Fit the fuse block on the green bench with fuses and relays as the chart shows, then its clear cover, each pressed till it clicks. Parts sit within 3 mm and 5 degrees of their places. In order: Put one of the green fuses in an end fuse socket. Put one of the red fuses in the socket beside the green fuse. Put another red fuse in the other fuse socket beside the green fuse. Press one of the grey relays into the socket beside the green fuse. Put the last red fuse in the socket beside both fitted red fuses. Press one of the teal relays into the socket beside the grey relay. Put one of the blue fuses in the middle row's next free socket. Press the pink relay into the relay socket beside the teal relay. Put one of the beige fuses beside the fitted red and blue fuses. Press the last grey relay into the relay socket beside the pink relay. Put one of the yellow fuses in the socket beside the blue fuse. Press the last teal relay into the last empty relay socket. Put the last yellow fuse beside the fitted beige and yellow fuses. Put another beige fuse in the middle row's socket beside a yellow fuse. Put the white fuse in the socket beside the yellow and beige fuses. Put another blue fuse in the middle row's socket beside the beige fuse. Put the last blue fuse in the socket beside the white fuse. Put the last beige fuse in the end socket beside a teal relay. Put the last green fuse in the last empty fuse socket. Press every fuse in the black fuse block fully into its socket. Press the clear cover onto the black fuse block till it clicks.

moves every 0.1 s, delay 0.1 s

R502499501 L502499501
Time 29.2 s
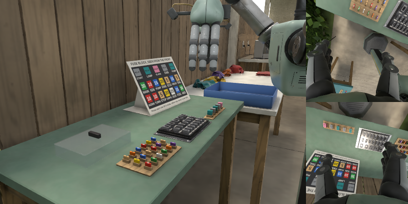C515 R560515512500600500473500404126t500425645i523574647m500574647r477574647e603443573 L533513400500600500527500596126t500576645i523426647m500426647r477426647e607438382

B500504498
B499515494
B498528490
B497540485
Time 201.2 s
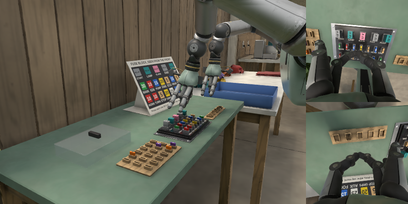C515 R577566548494599489447488416000t500498642i523587641m500508647r477578645e644478590 L529563484481598503552508585000t500507644i523411640m500495646r477417642e537461414

L458486474t500515501i500487489m500484501r500484489
L456490474i500490492r500493494e499498476
L455492473i500490492r500494495
L456494473
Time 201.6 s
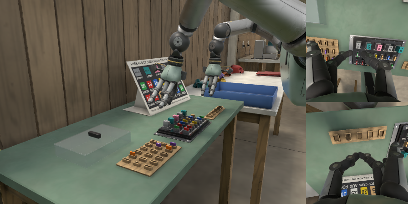C515 R577566548494599489447488416000t500498642i523587641m500508647r477578645e645479590 L510558473481598503552508585022t500521645i523400632m500480647r477405636e537461402

L455497473i500497497
L456499474
L455499474t500501500r500496497
L454499474500501501500e492514494
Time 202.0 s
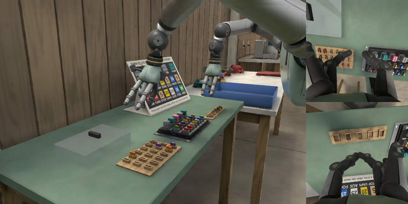C515 R577566548494599489447488416000t500498642i523587641m500508647r477578645e645479590 L489557462482598503552508585025t500522645i523398629m500479647r477402634e535463396

L455502473r500496496e491516495
L454504471r500497497
L454505471
L456505473e491520506
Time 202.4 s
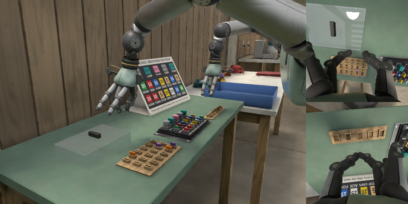C515 R577566547494599490447488416000t500498642i523587641m500508647r477578645e645479590 L471559451481598503553508585025t500523645i523398629m500479647r477399630e532468394

L458508474r500499499e490524510
L460512475
L470516481
L483517488
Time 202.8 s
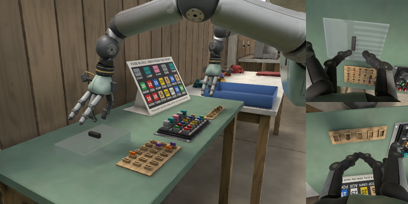C515 R577566547494599490447488416000t500498642i523587641m500508647r477578645e645479590 L451564440481598503553508585025t500523645i523398629m500479647r477398629e528478399

L493515495
L499511499
L502507500
hold
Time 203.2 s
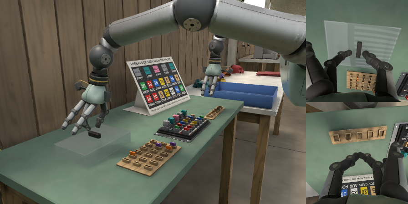C515 R577566547494599490447488416000t500498642i523587641m500508647r477578645e645479590 L449570439481598503553508585025t500523645i523398629m500479647r477398629e527482400

hold
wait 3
L502499500
hold
hold
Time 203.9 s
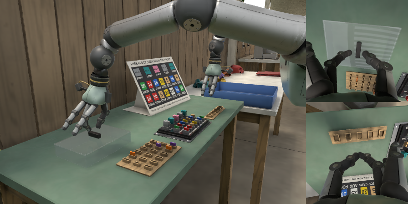C515 R577566547494599490447488416000t500498642i523587641m500508647r477578645e645479590 L449570439481598503553508585025t500523645i523398629m500479647r477398629e527482399

hold
L501506500
L502513500
L502513500
L502509500
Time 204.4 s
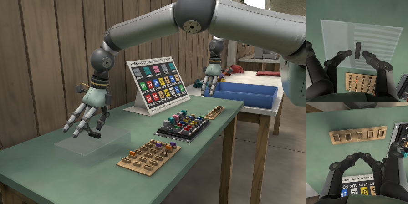C515 R577566547494599490447488416000t500498642i523587641m500508647r477578645e645479590 L449574439481598503553508585025t500523645i523398629m500479647r477398629e526484400

hold
L501500499
L501499499
hold
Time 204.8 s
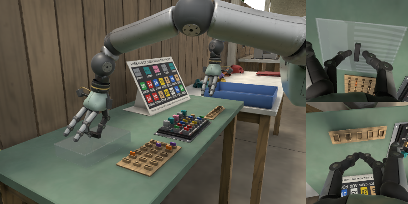C515 R577566547494599490447488416000t500498642i523587641m500508647r477578645e645479590 L450575439481598503553508585025t500523645i523398629m500479647r477398629e526485399

Lt500498500m500502500
Lt500495500m500505500
hold
Lt500495500m500505500
Lt500495500m500505500
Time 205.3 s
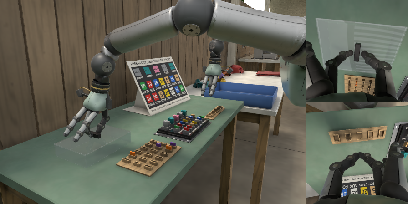C515 R577566547494599490447488416000t500498642i523587641m500508647r477578645e645479590 L450576439481598503553508585017t500518645i523398629m500484647r477398629e526485399

Lt500495500m500505500
Lt500495500m500505500
Lt500499500m500502500
Lt500491496i500503502m500514493r500503502
Lt500483491i500506505m500527485r500505504
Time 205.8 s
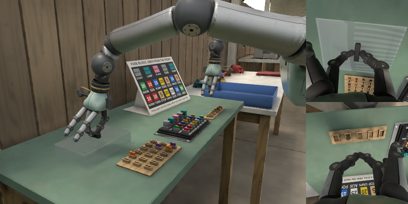C515 R577566547494599490447488416000t500498642i523587641m500508647r477578645e645479590 L450575439481598503553508585010t500515645i523398630m500487647r477398629e526485399

Lt500477487i500506505m500535478r500506505
Lt500478488i500506505m500533480r500506505
Lt500478489i500506505m500534480r500506505
Li500507505r500507505
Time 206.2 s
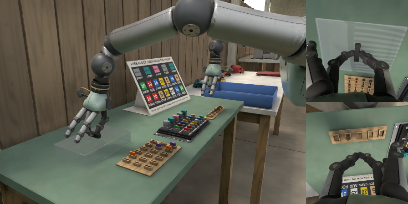C515 R577566547494599490447488416000t500498642i523587641m500508647r477578645e645479590 L449576439481598503553508585007t500513644i523405635m500488646r477405635e526485399

Li500507504r500507504
L501495499i500507504r500507504
L501491499i500507504r500507504
L501487500i500507504r500506504
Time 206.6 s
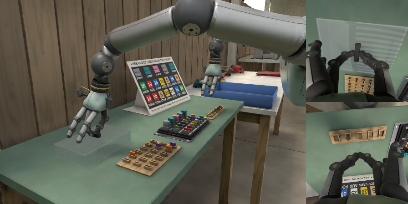C515 R577566547494599490447488416000t500498642i523587641m500508647r477578645e645479590 L449574439481598503553508585007t500513644i523413640m500488646r477413640e527484399

L501484500i500507504r500506503
L501480500i500507503r500506503
L502479499r500506503
L501485499
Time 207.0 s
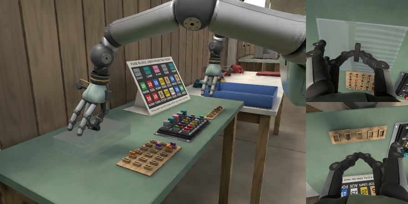C515 R577566547494599490447488416000t500498642i523587641m500508647r477578645e645479590 L449566439481598503553508585007t500513644i523421644m500488646r477420644e528480400

hold
hold
hold
L505492501
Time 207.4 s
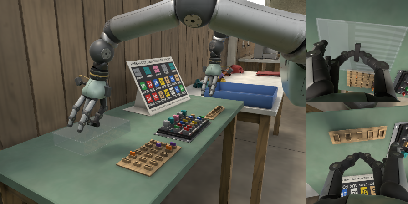C515 R577566547494599490447488416000t500498642i523587641m500508647r477578645e645479590 L449565439481598503553508585007t500513644i523422645m500488646r477422645e528480400

L511484504
L521478510
L532478516
L538481520
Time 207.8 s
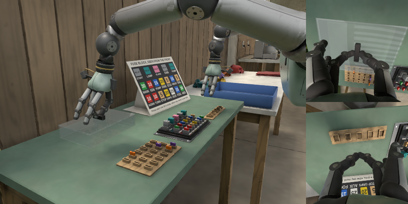C515 R577566547494599490447488416000t500498642i523587641m500508647r477578645e645479590 L457558444480598503553508585007t500513644i523422645m500488646r477422645e530473396

L542484524
L544488525
L545492525
L547494527
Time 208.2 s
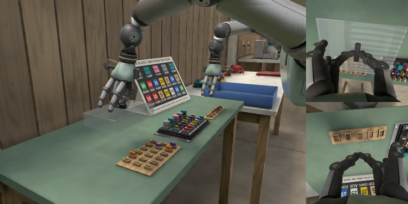C515 R577566547494599489447488416000t500498642i523587641m500508647r477578645e645479590 L476553455480598503553508585007t500513644i523422645m500488646r477422645e533467393

L548495526500499499500
L549496526
L547498526e506488516
L545499526e508484520
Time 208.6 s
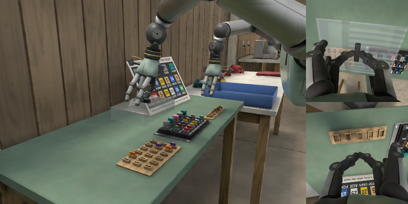C515 R577566547494599490447488416000t500498642i523587641m500508647r477578645e645479590 L497552467480598502552508585007t500513644i523422645m500488646r477422645e535463397

L545500526e506489521
L546502525
L546503524
L547504524500499500500
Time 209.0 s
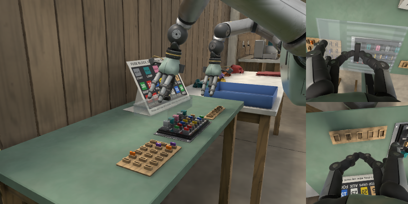C515 R577566548494599489447488416000t500498642i523587641m500508647r477578645e644479590 L517553478481598502552508585007t500513644i523422645m500488646r477422645e537460406

L546507524e508495530
L539515521e509495529
L528523515e504503525
L514527506e497512516
